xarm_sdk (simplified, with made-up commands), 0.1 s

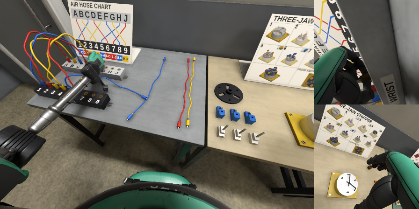R 296 -502 422, 1 0 -100, 86 -51 1, 96, tips 15 -12 123, 21 106 124, 4 106 125, -13 107 122, -28 104 102. L 684 435 54, 46 82 -34, -88 46 -8, 1, tips 17 -35 106, 18 -57 108, 7 -45 63, -10 -43 56, -22 -41 51. Base. Head 5 48. Camera 126 5 473, 57 6 -82, 8 -100 -1
right.set_servo_cartesian([295.8, -501.9, 421.6, 179.6, -0.3, 59.5])
right.set_gripper_position(850)
right.move_thumb(15.0, -12.1, 123.1)
right.move_index(21.1, 105.7, 124.2)
right.move_middle(4.0, 106.3, 125.3)
right.move_ring(-12.5, 106.7, 121.6)
right.move_little(-28.1, 104.4, 102.2)
left.set_servo_cartesian([683.8, 434.6, 54.0, -167.5, 69.6, -105.7])
left.set_gripper_position(13)
left.move_thumb(16.9, -34.7, 105.8)
left.move_index(18.4, -57.2, 108.0)
left.move_middle(6.5, -44.9, 62.7)
left.move_ring(-10.0, -42.8, 55.9)
left.move_little(-21.7, -41.5, 50.8)
base.move(0.0, 0.0, 0.0)
head.move(4.8, 48.2)

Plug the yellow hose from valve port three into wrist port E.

right.set_servo_cartesian([296.4, -500.6, 422.2, 179.6, -0.2, 59.5])
left.set_servo_cartesian([685.4, 435.3, 56.1, -168.5, 69.7, -106.6])
left.set_gripper_position(0)
left.move_thumb(20.6, -56.0, 91.3)
left.move_index(23.5, -34.8, 92.0)
left.move_middle(6.5, -45.0, 62.7)
left.move_ring(-10.1, -43.1, 55.8)
left.move_little(-21.3, -41.5, 50.7)
base.move(-0.1, 0.0, 0.0)
head.move(4.8, 48.1)
